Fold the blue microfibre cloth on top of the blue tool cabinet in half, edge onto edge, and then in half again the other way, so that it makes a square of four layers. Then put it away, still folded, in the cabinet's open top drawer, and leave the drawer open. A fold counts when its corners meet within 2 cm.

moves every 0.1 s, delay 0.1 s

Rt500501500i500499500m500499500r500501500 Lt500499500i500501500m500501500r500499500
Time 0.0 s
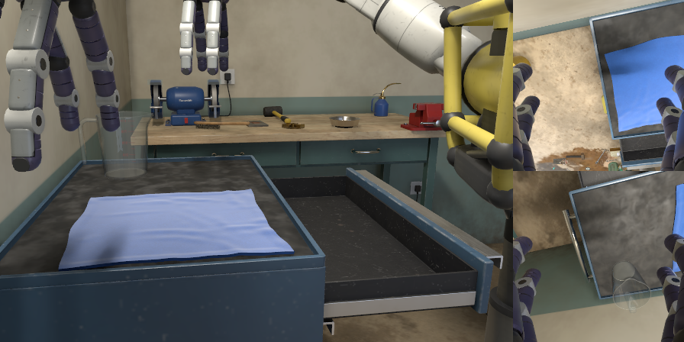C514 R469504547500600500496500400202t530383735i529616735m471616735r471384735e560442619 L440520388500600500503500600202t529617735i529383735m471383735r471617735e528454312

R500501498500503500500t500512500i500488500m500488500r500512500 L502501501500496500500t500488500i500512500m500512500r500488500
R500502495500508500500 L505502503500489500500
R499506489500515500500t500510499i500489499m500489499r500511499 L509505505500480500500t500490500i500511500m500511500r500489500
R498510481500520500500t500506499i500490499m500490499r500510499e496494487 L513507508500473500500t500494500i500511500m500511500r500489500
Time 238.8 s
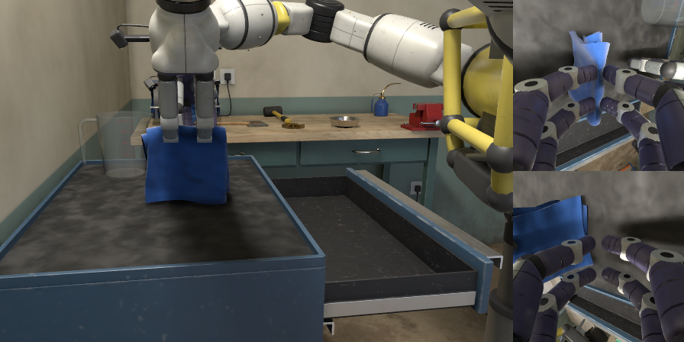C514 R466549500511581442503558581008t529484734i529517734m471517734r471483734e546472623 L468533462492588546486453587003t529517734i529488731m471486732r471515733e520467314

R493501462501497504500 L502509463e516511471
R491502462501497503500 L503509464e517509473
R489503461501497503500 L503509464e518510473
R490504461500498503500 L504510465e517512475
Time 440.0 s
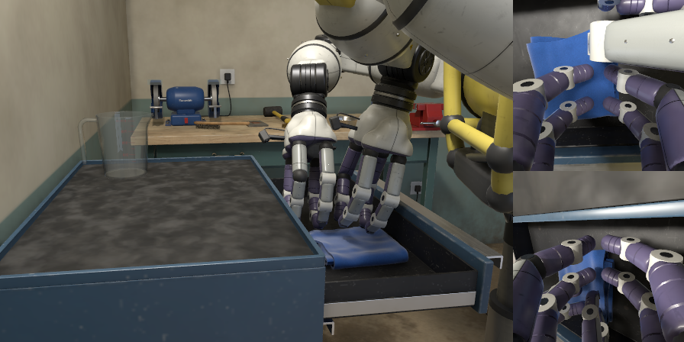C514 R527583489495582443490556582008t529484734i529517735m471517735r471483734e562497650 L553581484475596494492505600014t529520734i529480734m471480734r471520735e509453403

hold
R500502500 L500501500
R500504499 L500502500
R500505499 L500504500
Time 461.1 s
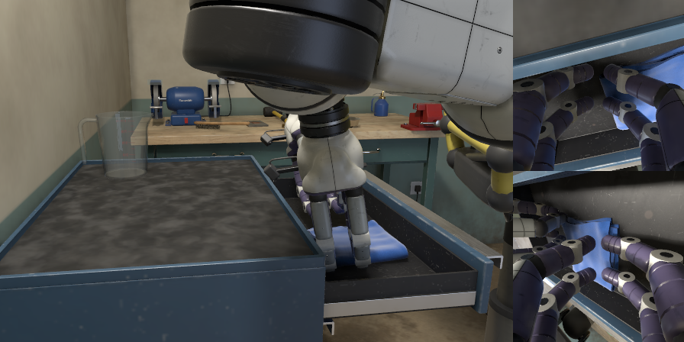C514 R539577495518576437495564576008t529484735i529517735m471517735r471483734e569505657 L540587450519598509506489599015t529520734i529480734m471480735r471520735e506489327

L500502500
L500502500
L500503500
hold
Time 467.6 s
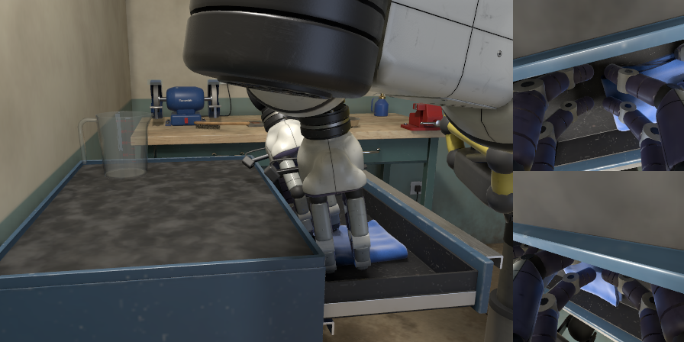C514 R534586488531581451501551586007t529484734i529516734m471517735r471483734e550502638 L540588450518598509506489599015t530521735i529480734m471480735r471520735e506489327

R499498500 Lt499498499
R498497500500500500500
R497497500499500501500 Lt500499499
R496497500498500501500i500506501m500499499
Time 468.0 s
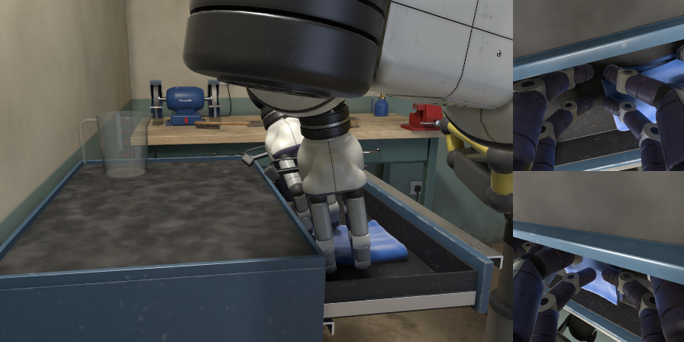C514 R533585488530582451500552586014t529484734i529523737m471518735r471483734e550502638 L540588450518598509506489599014t529519734i529480735m471480735r471520735e506489327

R496496500498501502500i500503500
R496495500498501503500i500499500m500499500 Lt501500500
R497493500498500503500i500493498
R498492500499500503500i500492497
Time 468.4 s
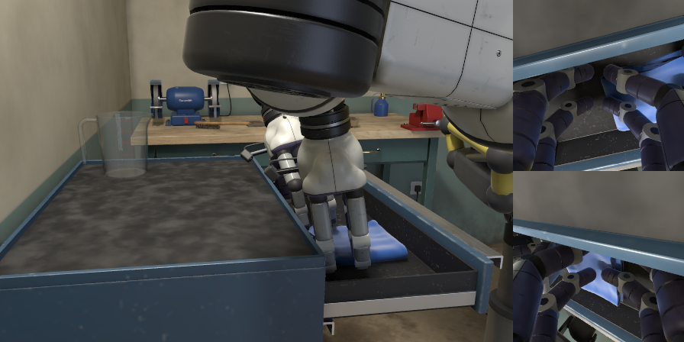C514 R531583488527581448499554584015t529484734i529524737m471517735r471483734e552502640 L540588450518598509506489599014t530519734i529480735m471480735r471520735e506489327

R500491501499500502500i500493498 Li500498500
R502489503498500502500 Lt500500501
R503489507497501502500 Lt500501501
R505492511496501502500
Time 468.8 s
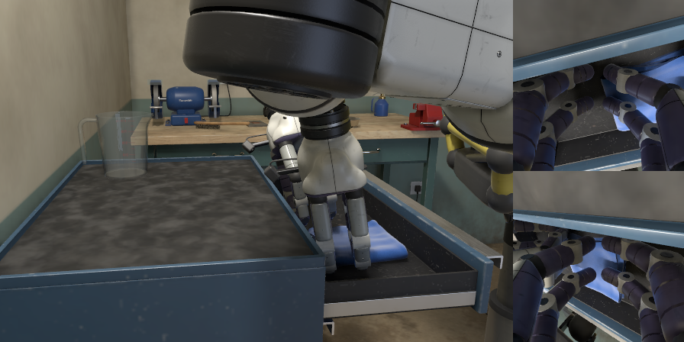C514 R531578489524581446497556583008t529484734i529517735m471517735r471483734e555500644 L540588450518598509506489599014t530519735i529480734m471480735r471520735e506489327

R509495513496500503500
R512498514495500503500e523503522
R513499515495501502500e525506523 L500501500
R511500514495501502500e524510521
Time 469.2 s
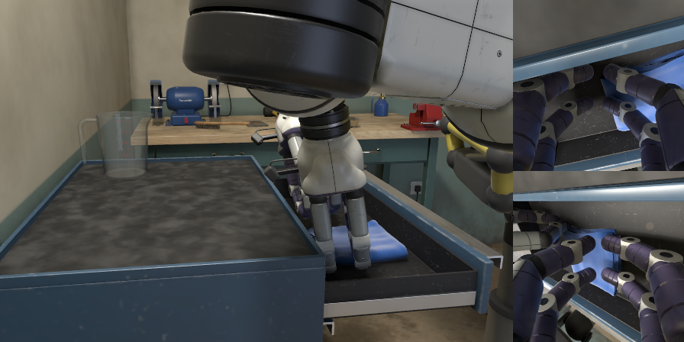C514 R536577494519578441496561579008t529484734i529517735m471517735r471483734e565502653 L540588450518598510506489599015t530520735i529480734m471480735r471520735e506489327

R509501511496500501500e520511518
R506500506e511506510 Li500499501
Re502501502
Lt499501500
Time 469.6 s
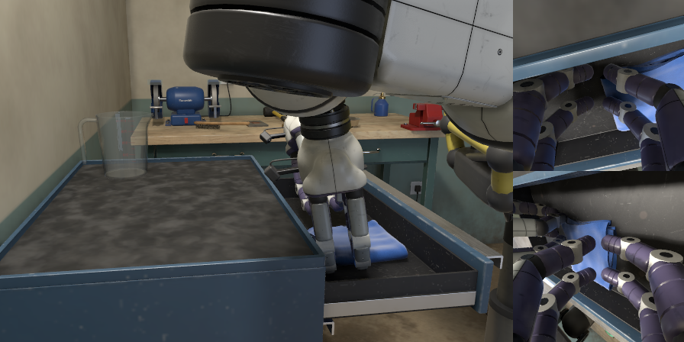C514 R539577497518576437495564576008t529484734i529517735m471517735r471483734e570505658 L540588450518598509506489599014t530520735i529480734m471480735r471520735e506489327

R499501499
R500501500500500500500
R500500500 Lt500501500
R498500496501500500500
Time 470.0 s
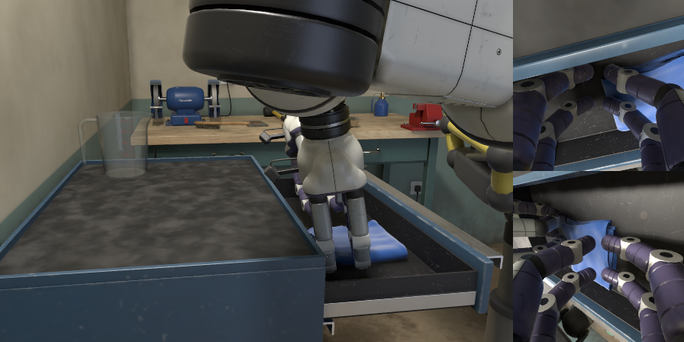C514 R538577497518576438495564577008t529484734i529517735m471517735r471483734e570505658 L540588450518598509506490599015t529520734i529480734m471480735r471520735e506489327

R494500488503499499500
R492501482505499498500
R490501480506499498500 Lt501500500
R491502482506499498500
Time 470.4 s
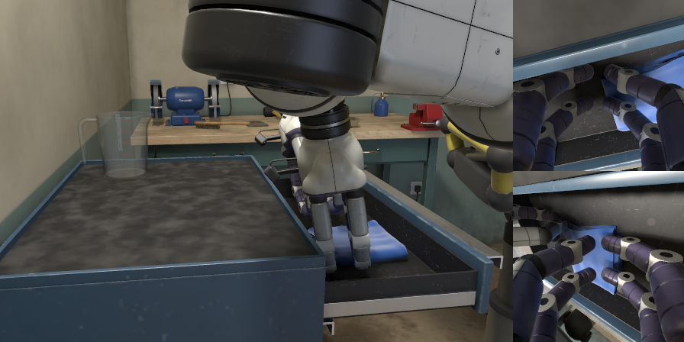C514 R536577491521579442496560580008t529484734i529517735m471517735r471483734e560502649 L540588450518598509506490599015t529521734i529480734m471480735r471520735e506489327

R490503484505500498500 Li500498501
R491506487504500497500
R493508491502500497500e486499484
R496510495501500497500
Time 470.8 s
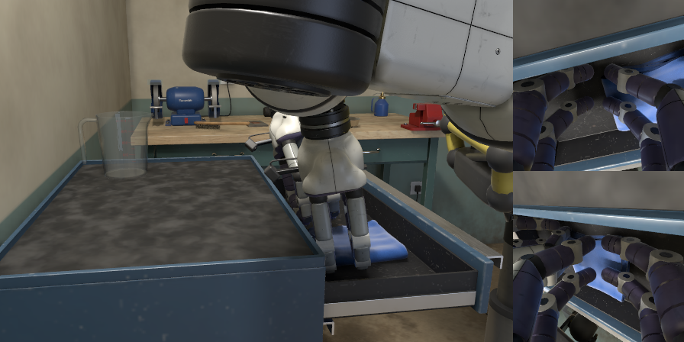C514 R532580486526581448498555584008t529484734i529517735m471517735r471483734e551500640 L540588450518598509506490599015t530521734i529480735m471480735r471520735e506489327

R498511498
R500509500501501499500
R501506501501501498500 Lt500499501
R502503500501500497500
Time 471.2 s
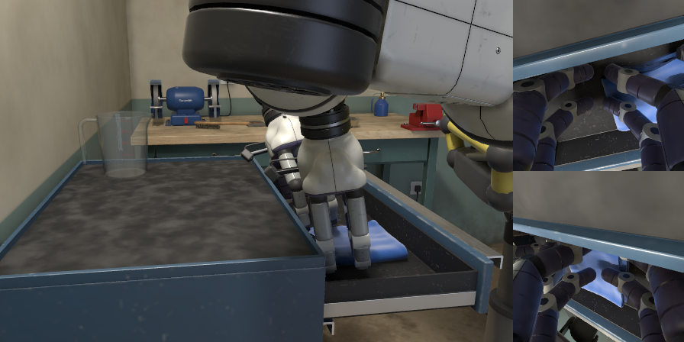C514 R532583485528581449500554584008t529484734i529517735m471517735r471483734e550502638 L540588450518598509506490599015t530521735i529480735m471480735r471520735e506489327

R503503500502500497500
R503502500502500497500
R504501500502499497500
Lt499500499
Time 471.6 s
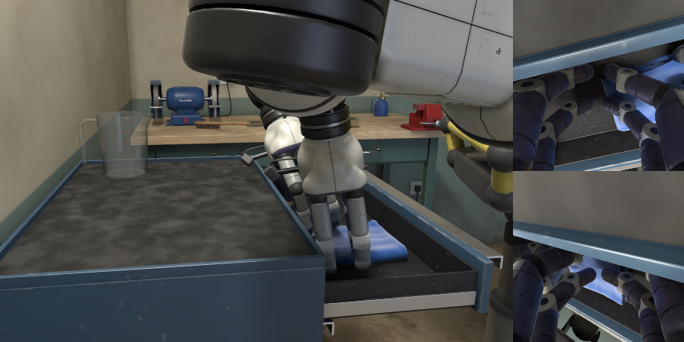C514 R534584486533581451502552586008t529484734i529517735m471517735r471483734e548502636 L540588450518598509506490599015t530520735i529480735m471480735r471520735e506489327

R501500500
hold
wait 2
R500501500
R500503500 Lt501500500
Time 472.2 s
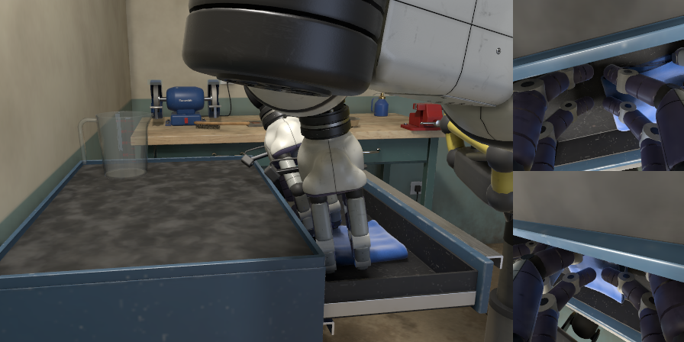C514 R534584486533581451502551586008t529484734i529517735m471517735r471483734e548502636 L540588450518598509506490599015t529520734i529480735m471480735r471520735e506489327

R500504500
R500503500
R500503500
R500503500
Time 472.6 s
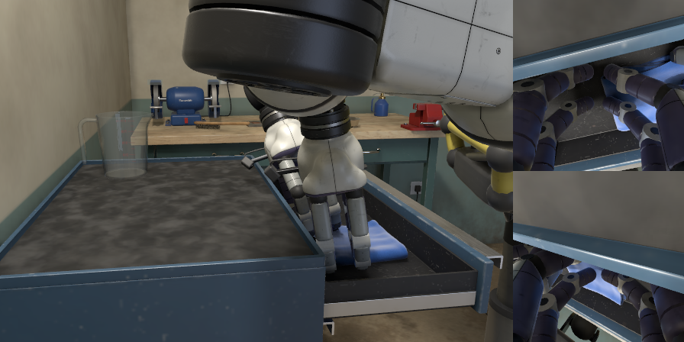C514 R534586486533581451502551586007t529484734i529517735m471517735r471483734e548503636 L540588450518598509506490599015t530520734i529480735m471480735r471520735e506489327

R501503500
Ri500501500 Lt500501500
R500502500
R500503500
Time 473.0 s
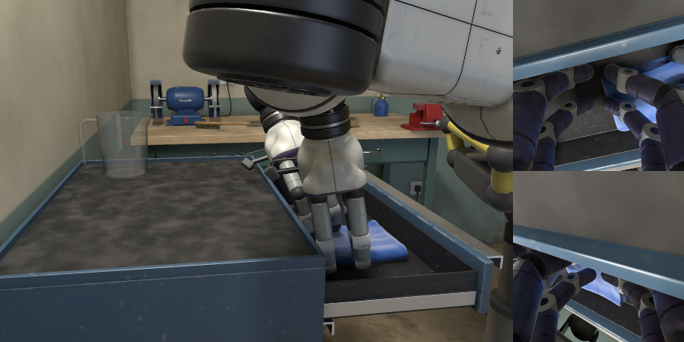C514 R534586486533581451502551586006t529484734i529515734m471516735r471483734e548503636 L540588450518598509506490599015t530520734i529480735m471480735r471520735e506489327

Ri500503501
Ri500504501
Ri500505502m500501500
hold
Ri500506502
Rm500501500 Lt499500501
R500502499i500506503
R500502500i500507503
Rm500501500 Lt500499500i500498501
R500502501i500507503
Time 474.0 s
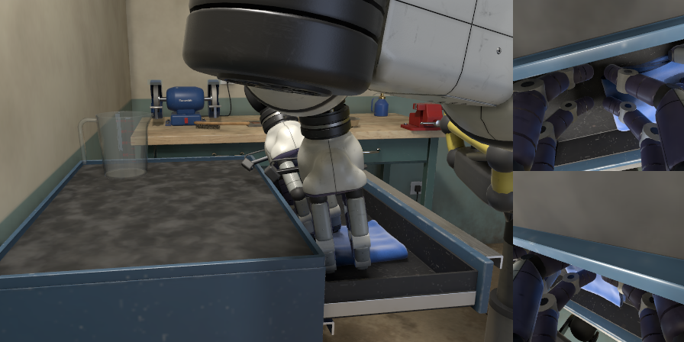C514 R534586486533581451502551586006t529484734i529515734m471516734r471483734e548503636 L540588450518598509506490599015t529520735i529480735m471480735r471520735e506489327

R500503502i500508503
R500502503
R500502504 Lt501500499
R500502504i500509504
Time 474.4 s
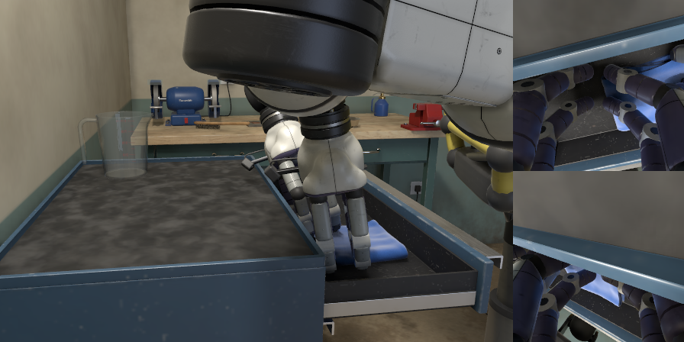C514 R534587487533581451501551586005t529484734i529515734m471516734r471483734e549503637 L540588450518598509506489599014t529520735i529480735m471480735r471520735e506489327

R500502503i500510504
R499502503m500502501
R499503503i500510504
R500503503i500511504
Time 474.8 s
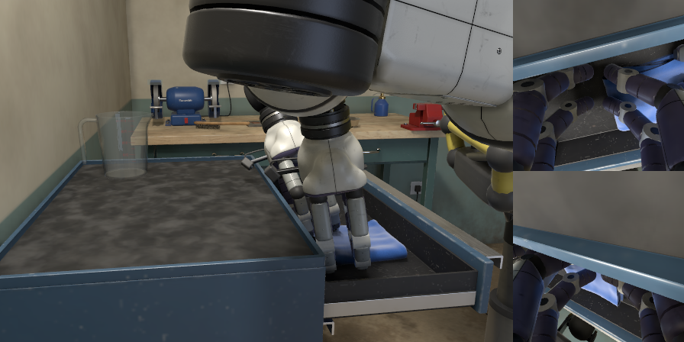C514 R534586488533581451501551586005t529484734i529515734m471517734r471483734e549504638 L540588450518598509506489599015t530520734i529480735m471480735r471520735e506489327

R500503503
Ri500512504
hold
Ri500513504
hold
Ri500514504
R500501501m500501501
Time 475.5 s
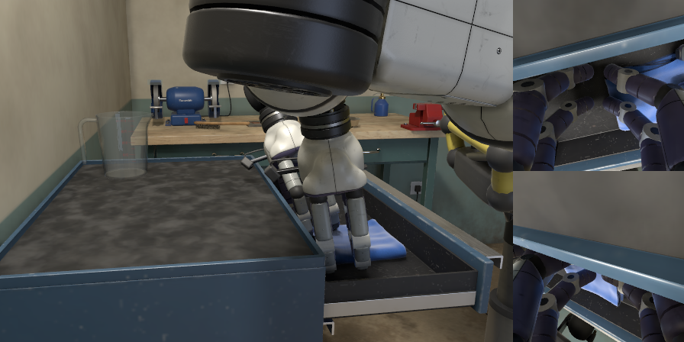C514 R534586488532581451501551586006t529484734i529515734m471517735r471483734e550504638 L540588450518598509506490599015t530520734i529480735m471480735r471520735e506489327

R500499501i500514504
R499498500i500513504
R499497500500501500500
R498497500499501501500m500499499
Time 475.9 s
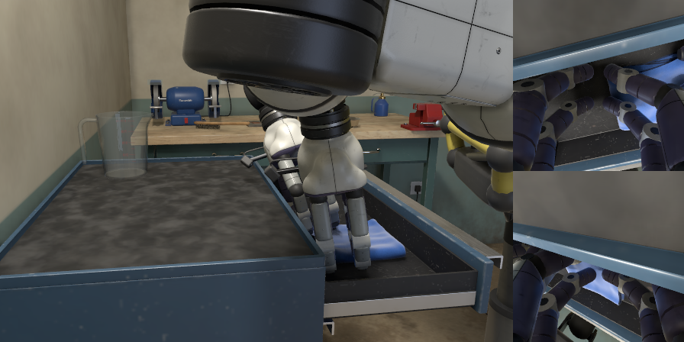C514 R533585488532581451502551586012t529484734i529521736m471518735r471483734e550503638 L540588450518598509506490599015t530520734i529480735m471480735r471520735e506489327

R497497501498500502500i500507502
R496497501498500503500i500504501
R496496500498501503500i500501501 Li500497501
R498493500499501503500i500498500e504492503
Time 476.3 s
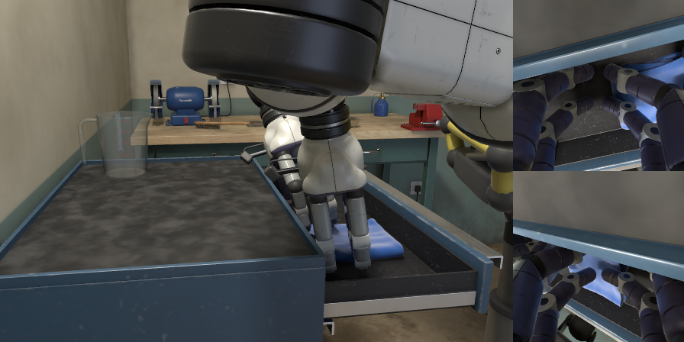C514 R532584488529581449500554584017t529484734i529527738m471517734r471483734e551503640 L540588450518598509506490599015t530520734i529480735m471480735r471520735e506489327

R499491500499500503500i500492498
R499490502498500503500i500491497
R500489504498500503500
R503490508497501503500
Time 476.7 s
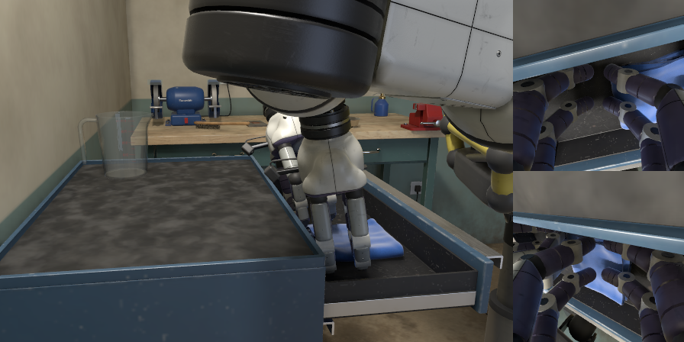C514 R531580489525581447498555583009t529484734i529518735m471517734r471483734e554500643 L540588450518598509506489599015t530520734i529480734m471480735r471520735e506489327

R507492511496501503500
R511495515495500503500
R512497517494500503500
R512500515494500502500
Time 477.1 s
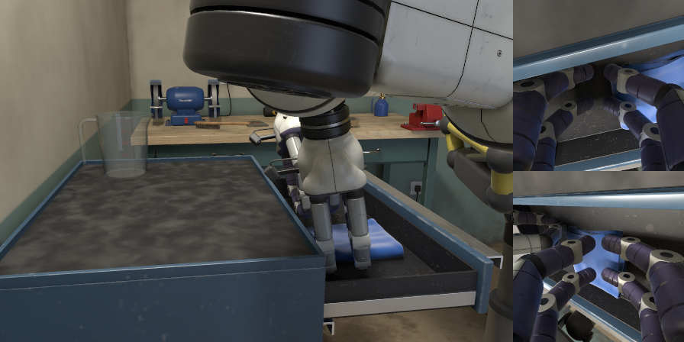C514 R535577494520579441495560580008t529484734i529517735m471517734r471483734e564502652 L540588450518598509506489599015t530520734i529480734m471480735r471520735e506489327

R511501512495500501500
R508501508497500500500
R504500504499500500500
Li500498501
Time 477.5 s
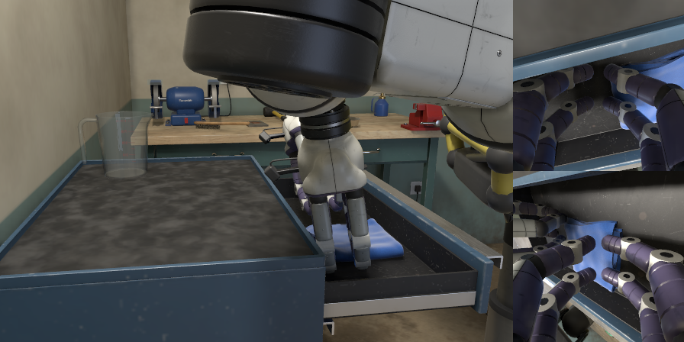C514 R538577498518576437495564576008t529484734i529517735m471517734r471483734e571506658 L540588450518598509506489599015t530520734i529480734m471480735r471520735e506489327

hold
hold
L499497500
L499494500499500499500
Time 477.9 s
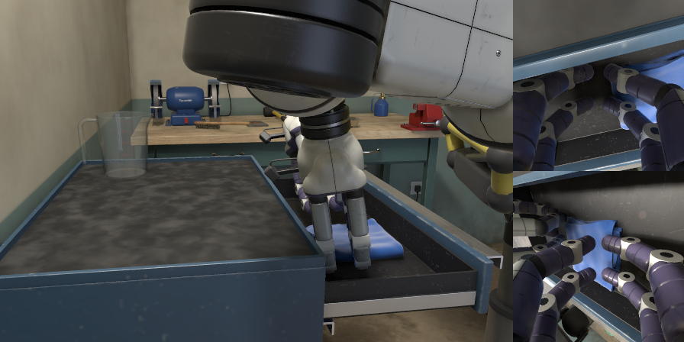C514 R538577498518576438495564576008t529484734i529517735m471517734r471483734e571505658 L540587450518598509506490599016t530520734i529479735m471480735r471520735e506489327

L499491500498500499500i500500501
L500491501497500499500i500501500
L500490501496500499500i500502499
L500490502495500499500
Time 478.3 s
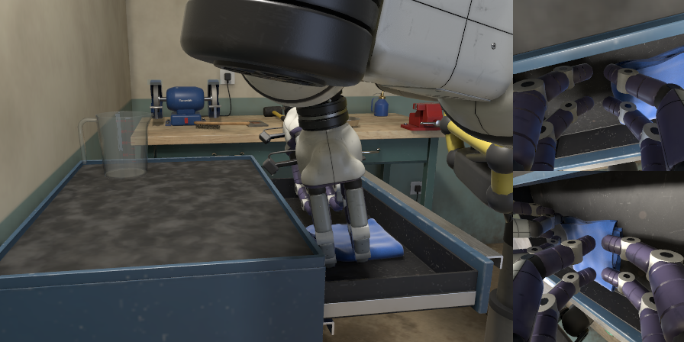C514 R538577498518576438495564577008t529484734i529517735m471517734r471483734e570505658 L540583450520598505506493600016t530520734i529479735m471480735r471520735e505486330

L499492504494500499500
L500494504494500499500
L500497503
L500499501
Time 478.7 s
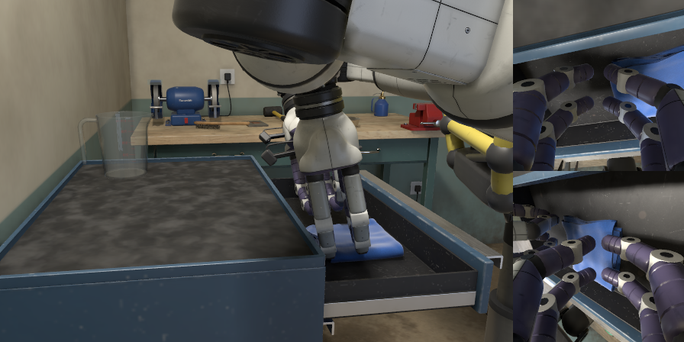C514 R538577498518576438495564577008t529484734i529517735m471517734r471483734e570505658 L540580451521598498506500600015t530520734i529480735m471480735r471520735e503483337

hold
hold
R498501498500500499500 L500500501500498499500
R496500495501500498500 L500500502500495498500
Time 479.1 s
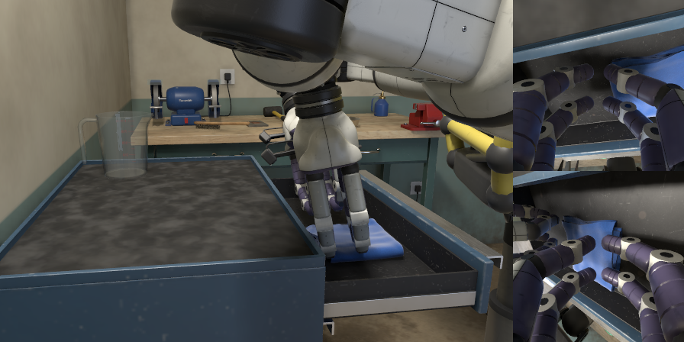C514 R538577498519576438495564576008t529484734i529517735m471517734r471483734e570506658 L540580451521598499505500600015t530520734i529480735m471480735r471520735e503483337

R495500494502500497500 L499501502499494498500
R495500495503500498500e487492488 L499500503499493497500
R496501495503500498500e487492488 L499500503500493497500
R496500494502500498500e489495490 L499500503500494498500
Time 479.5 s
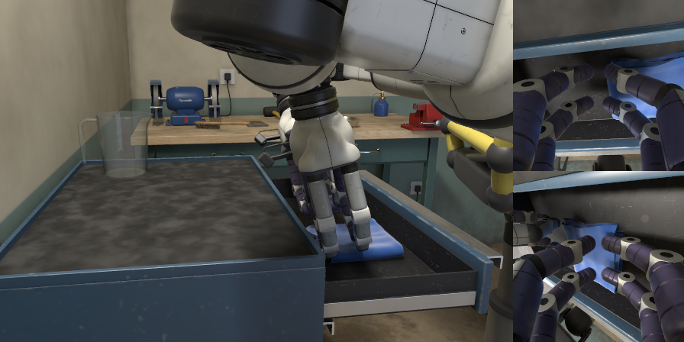C514 R536577495522577440497562579008t529484734i529517735m471517734r471483734e565503653 L540580453525597500495501600015t530520734i529480735m471480735r471520735e503484337

R496500493502500497500e488497489 L500501503500494498500
R495501494503499497500e486496487 L500501504500494498500
R494501493503499496500 L498501504500494498500
R495501491503500496500 L498501504500495499500
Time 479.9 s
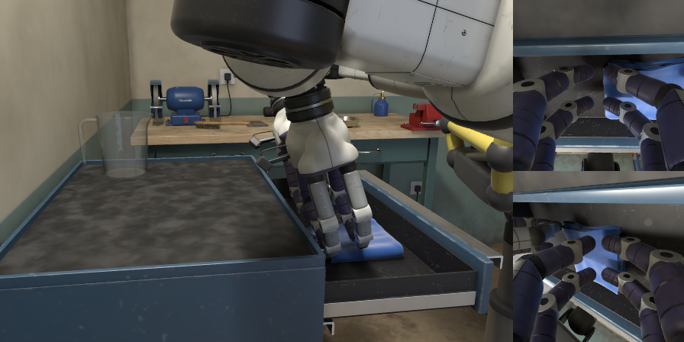C514 R535577493527578443500559581008t529484734i529517735m471517734r471483734e559502648 L540581454528596502486502599015t530520734i529480735m471480735r471520735e503485337

R496506493503500496500 L499503504500497499500
R498509496502500497500 L500506503
R498511497502500498500 L499507502
R499509499 L499506501
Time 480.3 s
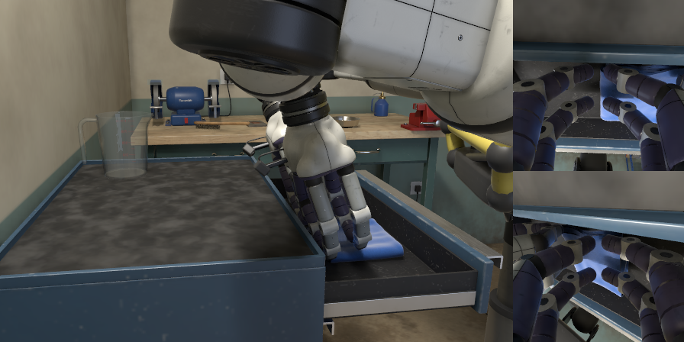C514 R533581491531579446502556583008t529484734i529517735m471517734r471483734e554503643 L539583456529596502484503599015t530520734i529480735m471480735r471520735e502486338

R500505499 L500503500e501497499
R500502500500500500500 Le501497499
hold
hold
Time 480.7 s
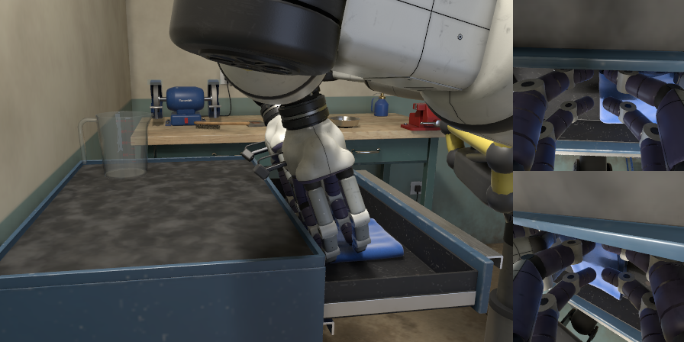C514 R533582491531579447502555583008t529484734i529517735m471517734r471483734e554504643 L539584456529596502484502599015t530520734i529480735m471480735r471520735e502486338

L500501500
L500502500
L500504500
L500505500
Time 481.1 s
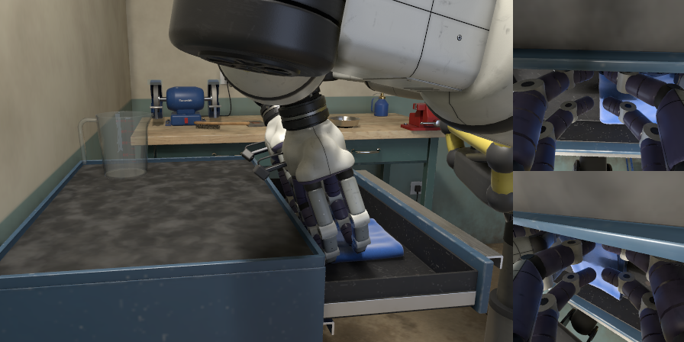C514 R533582490531579447502555583008t529484734i529517735m471517734r471483734e554504643 L539584456529596502484502599015t530520734i529480735m471480735r471520735e502486338

L500505500
L500504500
L500504500
L500503500
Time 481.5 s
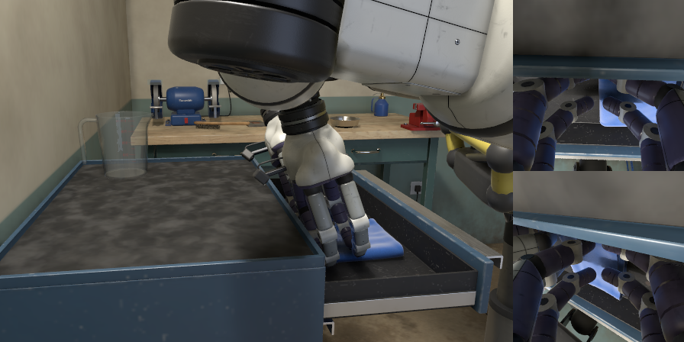C514 R533582490531579447502555583008t529484734i529517735m471517734r471483734e554504643 L539586456529596502484502599014t530520734i529480735m471480735r471520735e502487338

L500503500t499500501
L500503500
L500504500t500501501
L501504499500500500500t500502501
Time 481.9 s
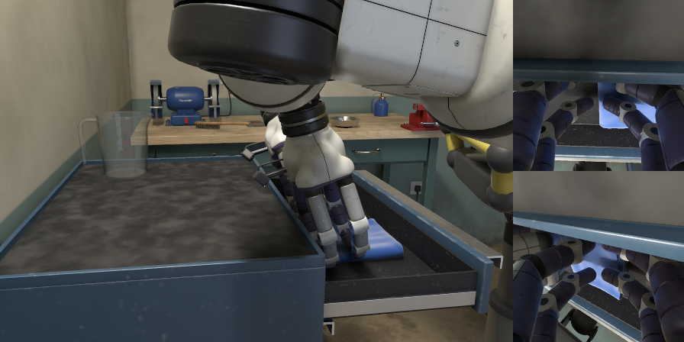C514 R533582490531579447502555583008t529484734i529517735m471517734r471483734e554504643 L539587456528596503484502599013t529518734i529480735m471480735r471520735e501488338

L500500499
L500499499
Lt501503501
hold
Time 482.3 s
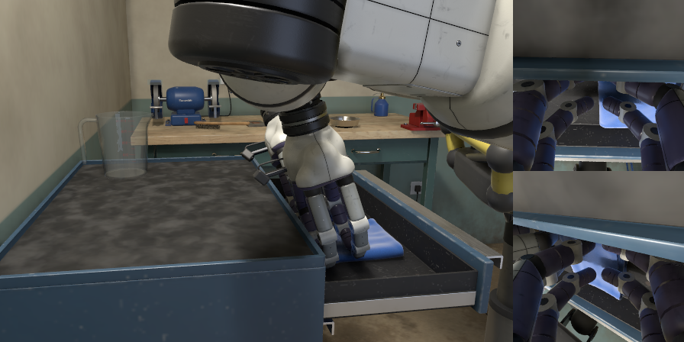C514 R533582491531579447502555583008t529484734i529517735m471517734r471483734e554504643 L539587456528596503484502599014t529520735i529480735m471480735r471520735e502488337

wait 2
R500501500
R500503500
R500504500
R500505500
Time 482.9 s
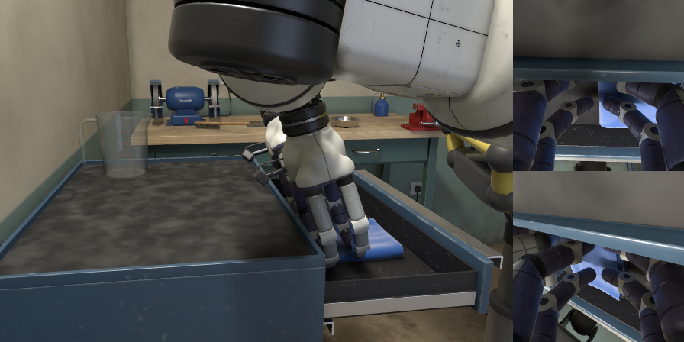C514 R533583490531579447502555583008t529484734i529517735m471517734r471483734e554504643 L539586456528596503484502599015t530520735i529480735m471480735r471520735e502488337

R500505500
R500505500
R500504500
R500504500
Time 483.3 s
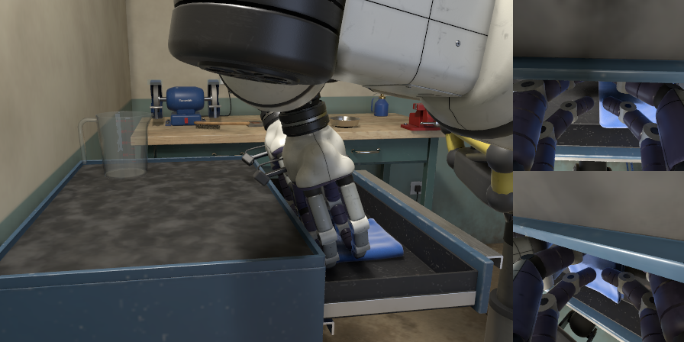C514 R533585490531579447503555583007t529484734i529516734m471517734r471483734e554505643 L539586456528596503484502599015t530520735i529480735m471480735r471520735e502488337

R500504500
R500504500
hold
R500503500i500503501
